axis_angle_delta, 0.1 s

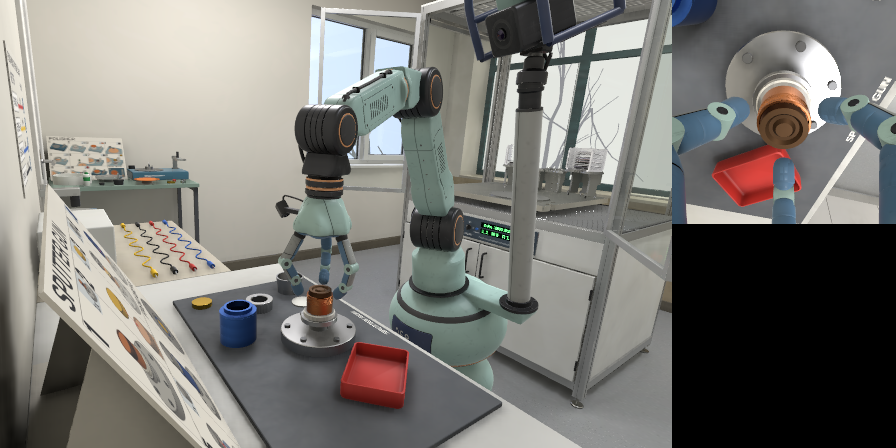R 455 156 105, -1 0 -100, -97 23 0, 57, tips 0 -37 146, 31 19 147, -31 18 146. Base. Camera 811 653 351, -59 -77 -23, -80 60 5

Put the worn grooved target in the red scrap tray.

position: 0.0 0.0 -0.5; rotation: 0.24 -0.96 0.13 0.1; gripper: 5.7; thumb: 0.0 0.0 0.0; index: 0.0 -0.1 0.0; middle: 0.1 0.0 0.0
